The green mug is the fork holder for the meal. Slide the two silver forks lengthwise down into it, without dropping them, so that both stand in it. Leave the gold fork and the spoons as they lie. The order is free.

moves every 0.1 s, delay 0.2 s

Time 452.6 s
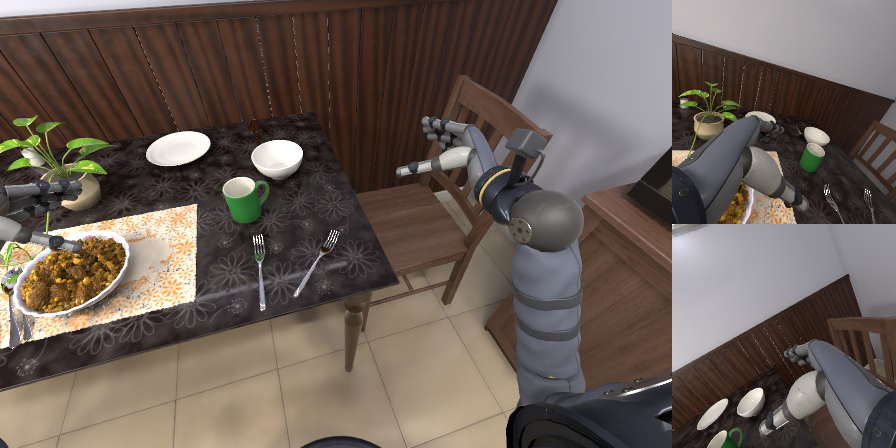C548 R535572358421532553548477585096t515488623i521606624m504606625r487607622l472604602e579630269 L398586332572553544538522410096t515512623i521394624m504394625r487393622l472396602e405622243

hold
Rm500498500
Ri498500500m500481499r500489501l500498501
Ri496500500m500456485r500458494l502476507
Ri495500500m502446462r502437467l506446496
Rm502461457r503451448l507440468
Ri498500500m502484470r502479458l505463455
Rl501490466
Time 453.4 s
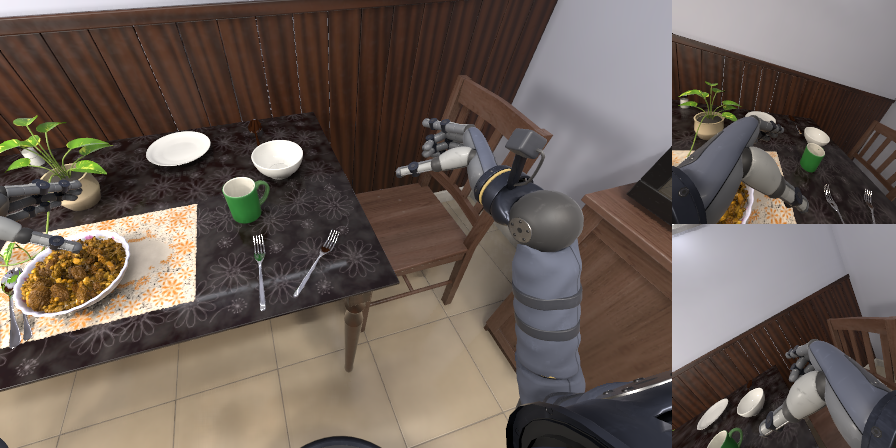C548 R535572358421532553548477585075t515488623i517605624m505552598r489549601l476560605e579630269 L398586332572553544538522410096t515512623i521394624m504394625r487393622l472396602e405622243

Rm500499494
Rt500501500i500499500m500500496r500501495l500501494
R495501502501500498500t500509501i500491501
R488504506503501496500t500514501i500488501l501501498
R476508509506501491500t500514499i500485495
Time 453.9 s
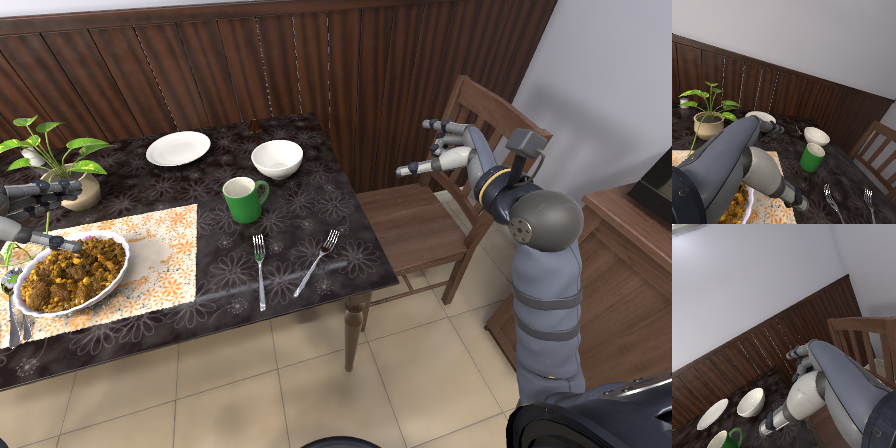C548 R535572358421532553548476585069t515489623i515604624m506544575r490540568l478538561e579630269 L398586332572553544538522410096t515512623i521394624m504394625r487393622l472396602e405622243

R463513511509501486500t500512493i500486489
R456515507511500483500t500513485i500487483
R456515500512499481500t501510485i501489488
R459513492512498479500t501511489i501490494
R462513485511496478500t501511495i501490499
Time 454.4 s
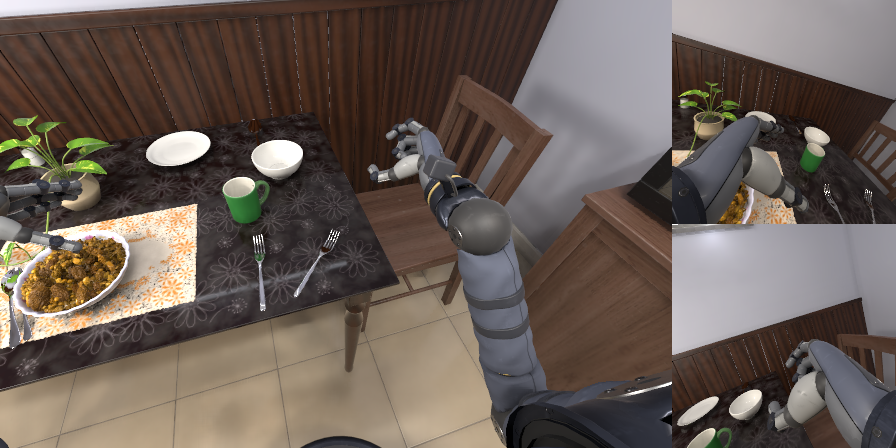C548 R518578362430540559540454579033t516513614i516579610m506544575r490540566l479539560e571632270 L398586332572553544538522410096t515512623i521394624m504394625r487393622l472396602e405622243

R465513483511494477500t501509498i501495500
R467513483510492477500t500502500i500496500e514496507
R468514487509489477500i500498500e518492516
R468516491508487477500t500499500e518489523
R468518495507486477500t500503500e518485529
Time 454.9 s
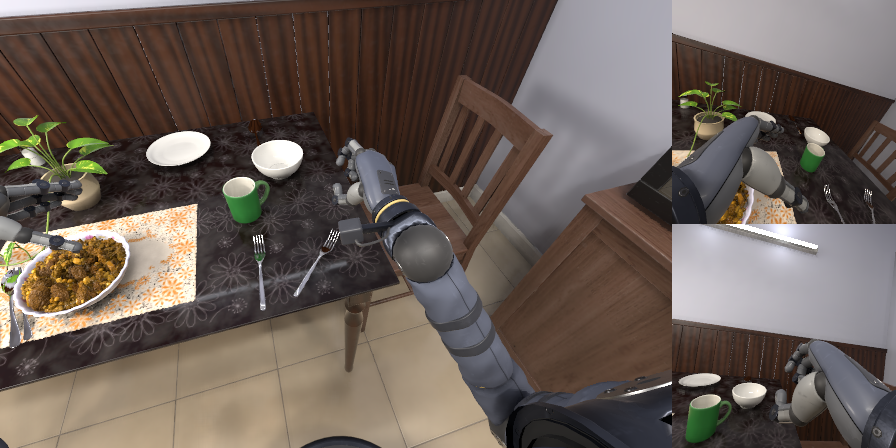C548 R499586355444555562508429570017t517524606i517568608m506544574r490540566l479539560e570633270 L398586332572553544538522410096t515512623i521394624m504394625r487393622l472396602e405622243

R469519497506485477500t500501500
R471519498504483478500t500504499i501494498m500500498r500500499l500500499
R472520498503482479500t500502500i500499500m501500500r500499500l500499500
R473520498501480479500t501505499i501496499m500500499r500500499l500500499
R473521498499479479500t501501500i500502501m500500501r500500501l500500501
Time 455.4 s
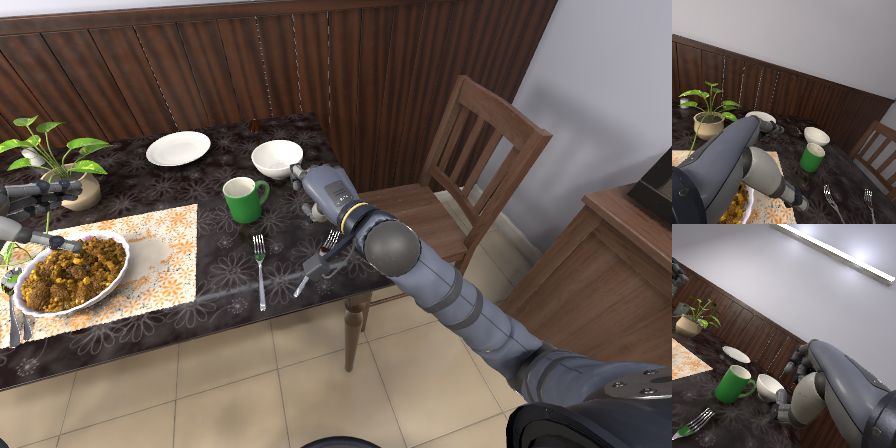C548 R483596352454569555459428556012t517526606i518564607m506544573r490540566l479539559e578625285 L398586332572553544538522410096t515512623i521394624m504394625r487393622l472396602e405622243

R475521499498478480500
R476520499497477481500i499503501
R478520500495477482500
R479521500493477483500
R480521500491476483500
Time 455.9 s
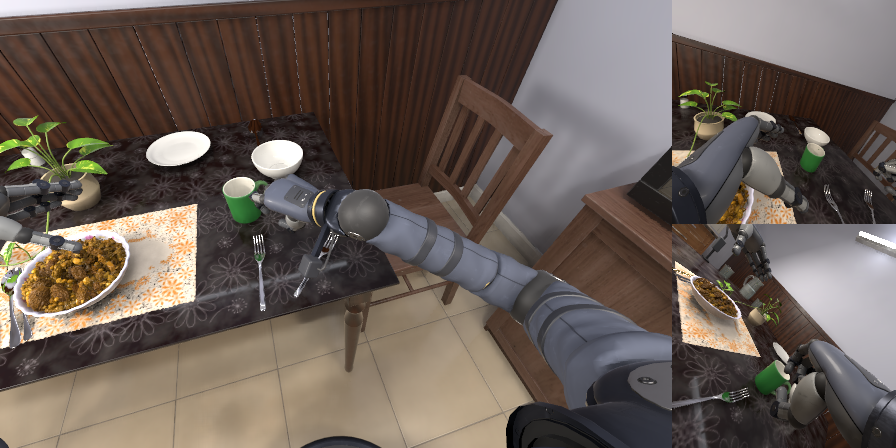C548 R470609351465585539418452532012t518528606i517566608m506543574r490540567l479539560e580608307 L398586332572553544538522410096t515512623i521394624m504394625r487393622l472396602e405622243

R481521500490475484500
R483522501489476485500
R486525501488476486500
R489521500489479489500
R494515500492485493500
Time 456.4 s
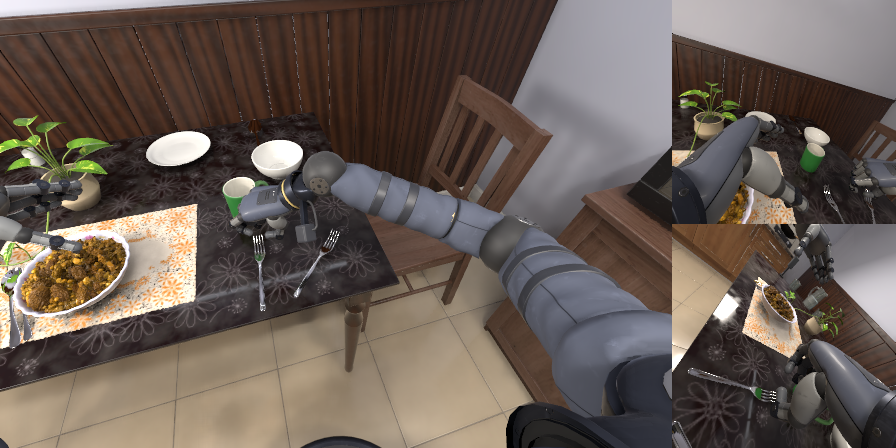C548 R461622350483598511402483497012t518528606i517567608m506543574r490540567l478539560e569593322 L398586332572553544538522410096t515512623i521394624m504394625r487393622l472396602e405622243

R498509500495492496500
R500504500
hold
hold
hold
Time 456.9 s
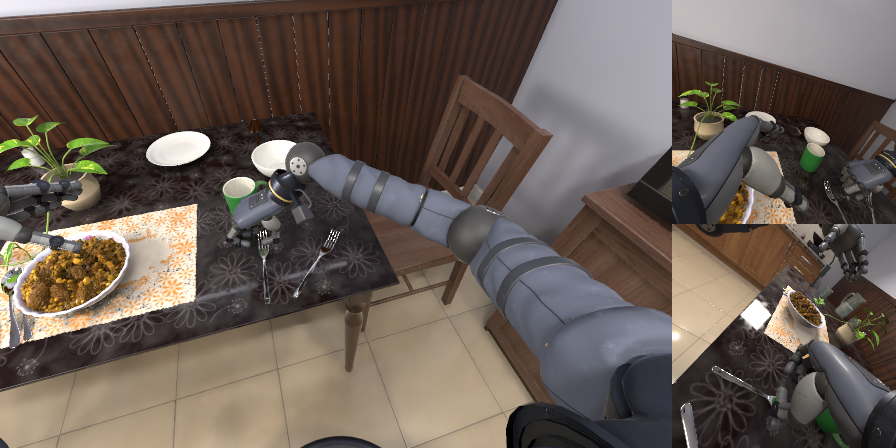C548 R459628350491600498402491480012t518528606i517567608m506543574r490540567l478539560e557591325 L398586332572553544538522410096t515512623i521394624m504394625r487393622l472396602e405622243

R501500501
R504502507
R508506514
R510514518500501500500
R510521519
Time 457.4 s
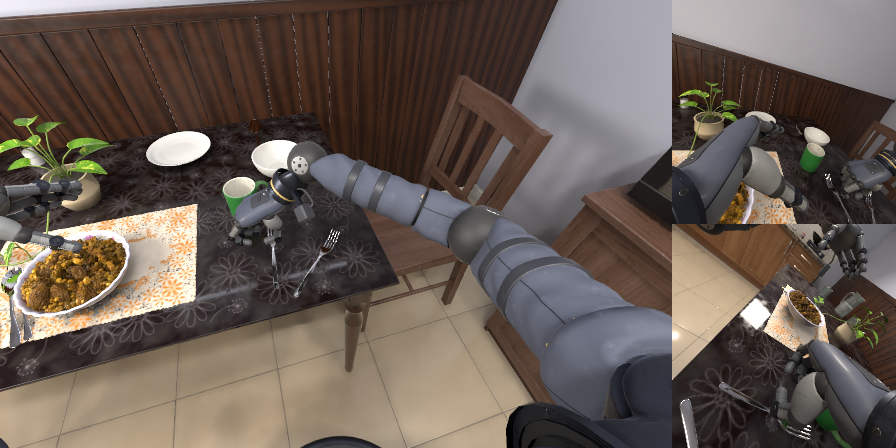C548 R460629352491600498402491480012t518528606i517567608m506543574r490540567l478539560e557591325 L398586332572553544538522410096t515512623i521394624m504394625r487393622l472396602e405622243

R508527514500501500500
R504530508
R502529503
R501523502
R501516501
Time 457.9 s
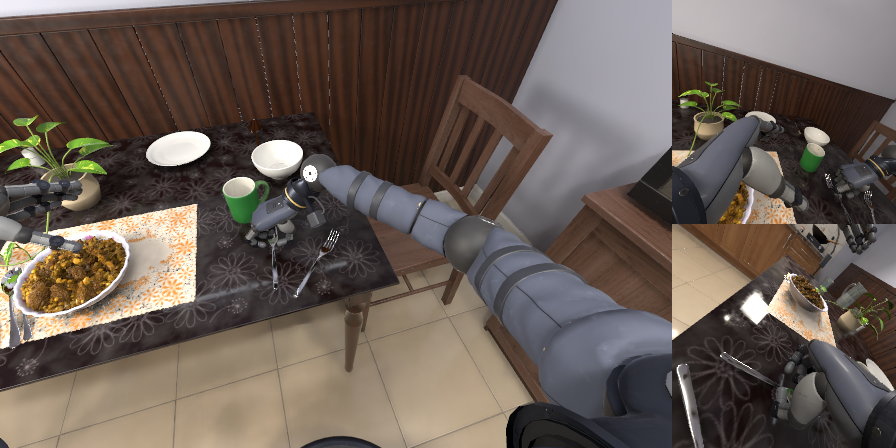C548 R464642359491600498402491481012t518528606i517567608m506543574r490540567l478539560e556594323 L398586332572553544538522410096t515512623i521394624m504394625r487393622l472396602e405622243

R500510500
R499505499
hold
Rt499499501
R500502500
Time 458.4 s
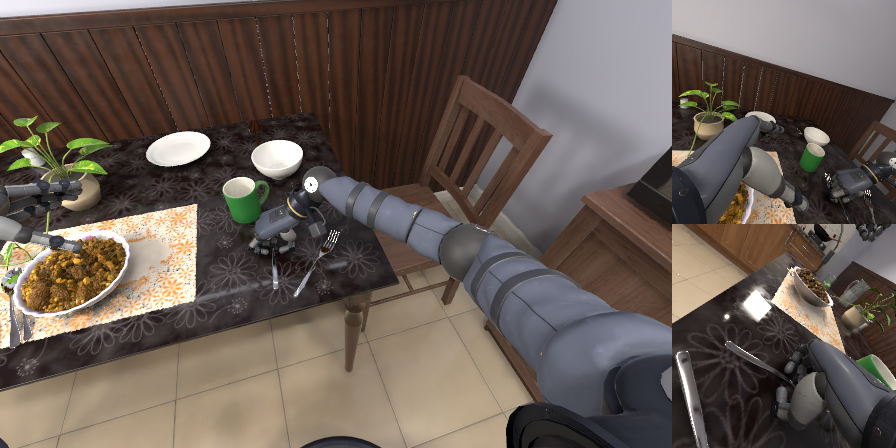C548 R464648359491600498402491481012t518528606i517567608m506543574r490540567l478539560e554597321 L398586332572553544538522410096t515512623i521394624m504394625r487393622l472396602e405622243

Rt500503501i501496500
R500498500t500504501i501495500
R500495500i501495500
Rt500503500i500495500
R500497501i500495500
R500499500t500502500i500495500
Rt500502500i501495500
